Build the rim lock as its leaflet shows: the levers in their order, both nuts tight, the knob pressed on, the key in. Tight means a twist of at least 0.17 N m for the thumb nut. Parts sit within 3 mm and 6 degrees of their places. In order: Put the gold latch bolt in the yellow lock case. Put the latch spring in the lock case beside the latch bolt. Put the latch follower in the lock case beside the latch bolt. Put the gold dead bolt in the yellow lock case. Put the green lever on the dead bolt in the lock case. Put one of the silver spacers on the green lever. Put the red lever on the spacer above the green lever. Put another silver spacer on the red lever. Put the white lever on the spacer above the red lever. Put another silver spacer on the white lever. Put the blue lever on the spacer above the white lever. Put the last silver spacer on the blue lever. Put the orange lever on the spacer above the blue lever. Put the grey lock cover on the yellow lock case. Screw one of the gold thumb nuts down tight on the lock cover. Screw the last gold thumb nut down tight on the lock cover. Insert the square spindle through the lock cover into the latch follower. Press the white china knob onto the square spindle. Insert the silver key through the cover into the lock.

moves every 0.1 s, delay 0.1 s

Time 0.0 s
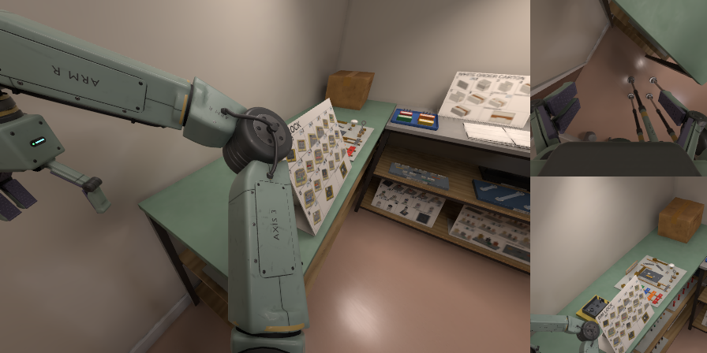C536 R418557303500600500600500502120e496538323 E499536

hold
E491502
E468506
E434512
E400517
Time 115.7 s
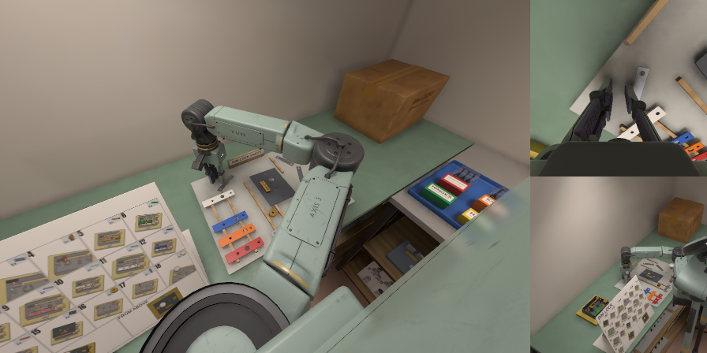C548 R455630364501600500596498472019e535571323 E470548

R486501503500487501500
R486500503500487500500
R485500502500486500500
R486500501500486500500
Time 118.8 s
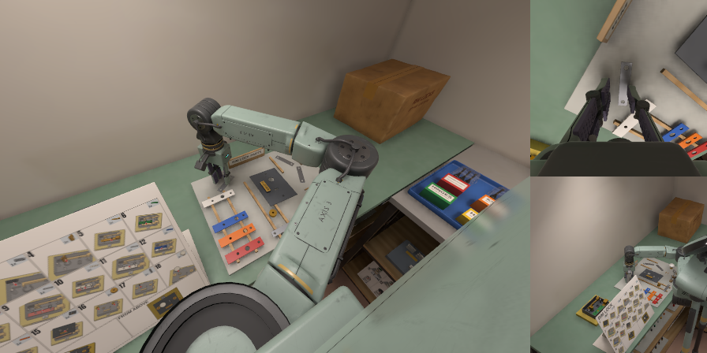C548 R463628361500600500590500456028e542570318 E470548

R503507500
R502506500500500499503
R501504500500500499503
R501504500500500500497
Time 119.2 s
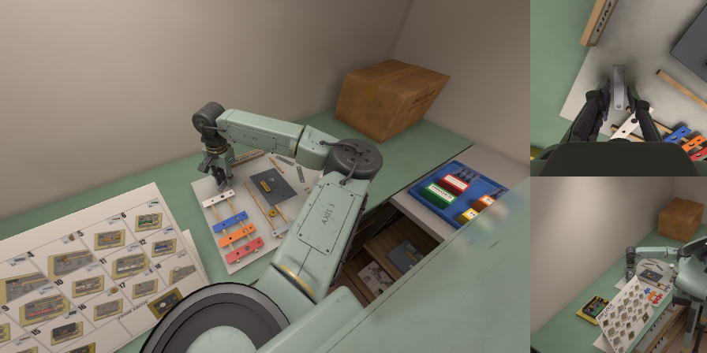C548 R464630360501600500589499454030e543571317 E470548

hold
R500504500
hold
hold
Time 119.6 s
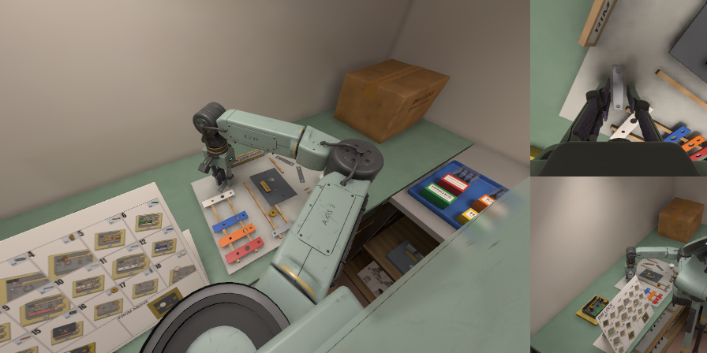C548 R464630360500600500589500454026e543571317 E470548

hold
hold
hold
R500504500500500499497
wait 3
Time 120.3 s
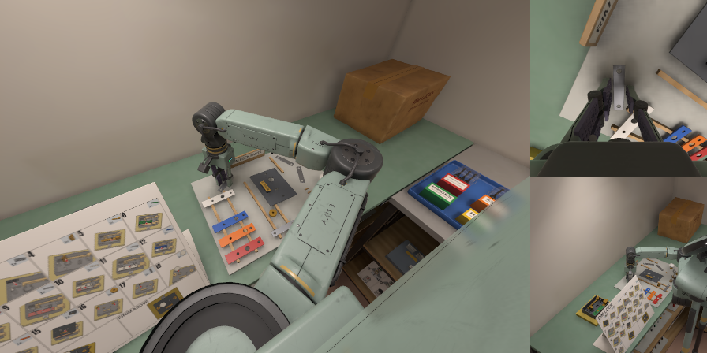C548 R464630361500600501589500454024e543571317 E470548

R501504500499500500496
hold
R501504500500500499500
hold
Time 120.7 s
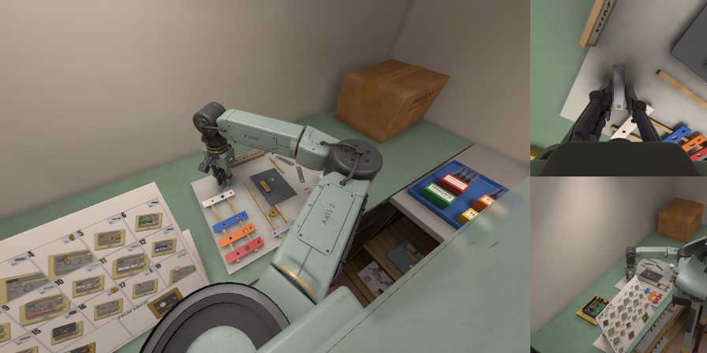C548 R464630361500600500589500454020e543571317 E470548

R501504500500500499497
hold
hold
hold
R501504500500499499497
